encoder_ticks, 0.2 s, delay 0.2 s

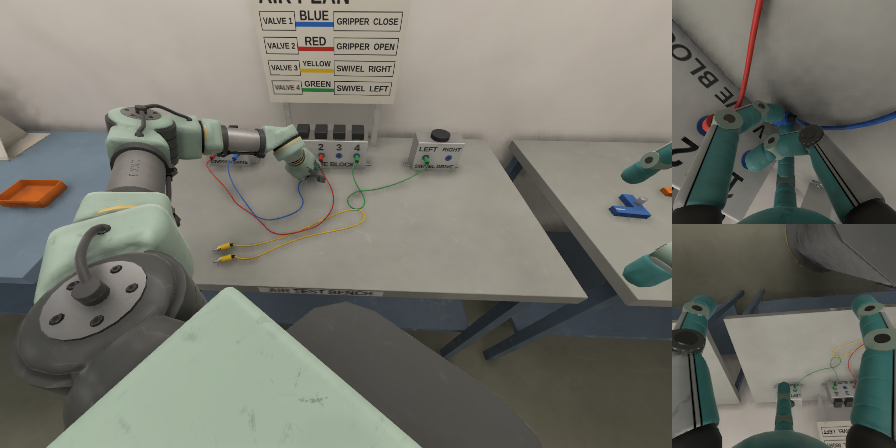R joints 123 31 -76 106 -106 139 122, 363 -121 385, 0 0 -100, 0 100 0, 142, tips 0 -82 147, 71 41 147, -71 41 147. L joints 85 68 -107 91 -141 57 -130, 574 528 13, 51 23 -83, -75 -35 -56, 19, tips 0 -28 103, 11 -2 142, -13 -4 144. Torso joints 310. Base. Head 36 49. Camera 87 48 541, 52 39 -76, 59 -80 0
3442,2396,1179,3255,842,3629,3439,142,0,-82,147,71,41,147,-71,41,147,3017,2827,834,3080,448,2696,570,19,0,-28,103,11,-2,142,-13,-4,144,310,0,0,2048,2463,2609

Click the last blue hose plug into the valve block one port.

3443,2395,1179,3255,842,3629,3439,142,0,-82,147,71,41,147,-71,41,147,3023,2834,833,3096,443,2709,571,4,0,-28,101,-6,1,132,4,0,134,310,0,0,2048,2463,2609
